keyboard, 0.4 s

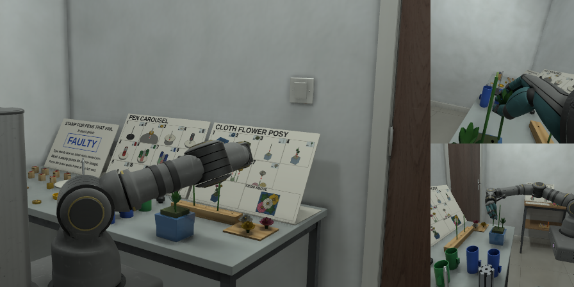R -123 338 1375, -68 72 -11, -55 -42 72, 5, tips 12 29 104, 17 48 105, 4 46 105. Base. Camera 491, 0 16 99, 100 -2 0

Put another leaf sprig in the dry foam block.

> a2 f4 s2 i1 q2 j4 x4
